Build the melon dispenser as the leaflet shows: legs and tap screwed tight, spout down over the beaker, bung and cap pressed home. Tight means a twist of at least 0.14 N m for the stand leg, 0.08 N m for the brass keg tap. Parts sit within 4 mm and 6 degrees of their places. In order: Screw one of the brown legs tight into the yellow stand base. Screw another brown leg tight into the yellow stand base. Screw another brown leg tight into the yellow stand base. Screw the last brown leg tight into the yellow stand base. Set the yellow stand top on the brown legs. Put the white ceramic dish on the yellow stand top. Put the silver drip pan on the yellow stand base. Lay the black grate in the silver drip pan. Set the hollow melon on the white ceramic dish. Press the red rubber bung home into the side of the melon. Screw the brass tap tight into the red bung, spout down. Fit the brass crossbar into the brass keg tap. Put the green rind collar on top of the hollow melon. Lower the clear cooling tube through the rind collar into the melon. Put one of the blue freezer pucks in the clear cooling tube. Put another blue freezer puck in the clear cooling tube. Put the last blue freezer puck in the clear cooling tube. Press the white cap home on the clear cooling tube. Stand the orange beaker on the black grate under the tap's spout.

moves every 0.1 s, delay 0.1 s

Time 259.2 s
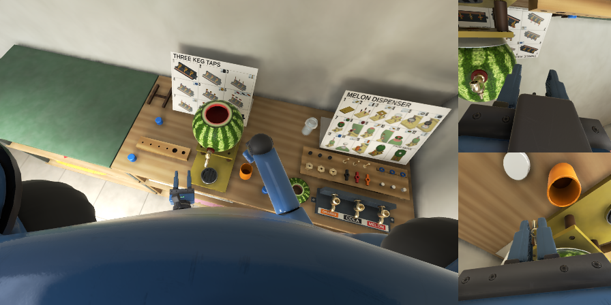C566 R525703336498597525414511451013e555651247 L453709319490512599401486492040e421642224

R472485488495534517500
R473486487494534518500
R474488486493534518500
R474488487493534517500
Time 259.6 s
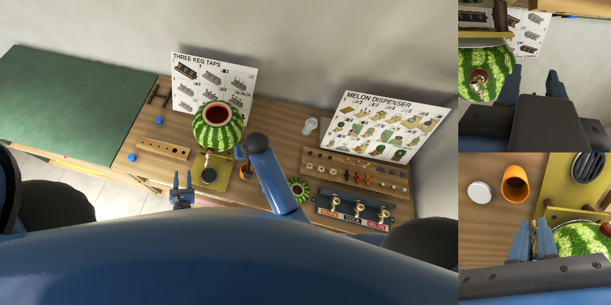C566 R513697330484596521401484502013e555651246 L453709319490512599401486492040e422642224

R475488489492533517500
R477488491490533517500
R478488494488533517500
R479486497488533516500
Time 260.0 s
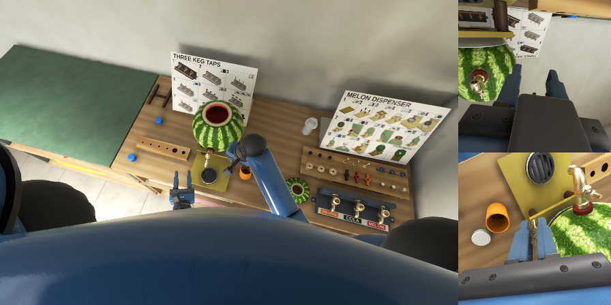C566 R502692327470594519423465553013e555651245 L453709319490512599401486492040e421642224

R479485499487533515500
R480484501485532515500
R482483503484532515500
R484484504483532514500
